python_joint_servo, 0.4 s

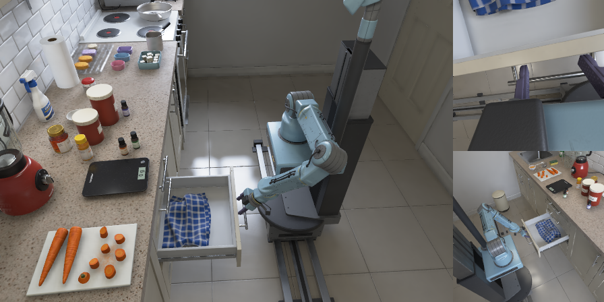R joints -94 80 -37 124 11 -27 90, 350 313 565, 61 0 -79, 0 -100 1, 72. Torso joints 418. Base. Camera 460 1219 1763, -4 -74 -67, -100 5 0
arm.servo_j([-1.644, 1.388, -0.639, 2.164, 0.192, -0.465, 1.562])
arm.gripper.move(0.072)
torso.move(0.418)
base.move(0.000, 0.000, 0.000)

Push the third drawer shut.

arm.servo_j([-1.524, 1.517, -0.769, 1.981, 0.196, -0.469, 1.535])
torso.move(0.419)
